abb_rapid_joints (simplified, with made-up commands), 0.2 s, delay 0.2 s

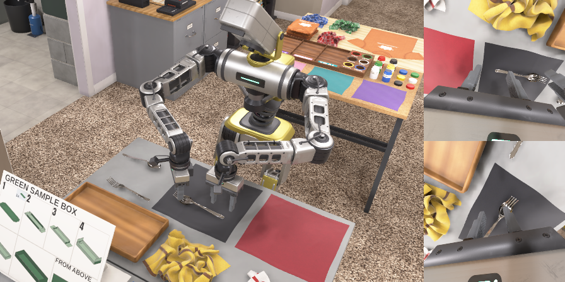R joints 80 15 -88 73 -99 87 -76, 507 -49 907, 0 -1 -100, -72 -70 0, 39. L joints 82 27 -83 80 83 -92 52, 514 125 952, 0 0 -100, 0 -100 0, 56. Torso joints 432. Base. Camera 1433 566 1952, -71 -38 -59, -50 86 5
T_ROB_R: MoveAbsJ [80.1,15.3,-88.1,73.2,-99.1,86.8,-76.1], v10, fine, tool0;
T_ROB_R: g_MoveTo 38.9;
T_ROB_L: MoveAbsJ [82.3,27.2,-82.9,79.8,82.9,-92.3,52.1], v10, fine, tool0;
T_ROB_L: g_MoveTo 55.9;
Set_torso [431.9];
Set_base [0.0,0.0,0.0];

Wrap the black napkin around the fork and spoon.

T_ROB_R: MoveAbsJ [80.3,16.3,-88.6,70.3,-98.2,85.7,-96.0], v60, fine, tool0;
T_ROB_R: g_MoveTo 39.9;
T_ROB_L: MoveAbsJ [80.4,24.9,-83.8,75.1,81.1,-90.1,49.7], v100, fine, tool0;
T_ROB_L: g_MoveTo 48.9;
Set_base [-0.2,0.0,0.0];
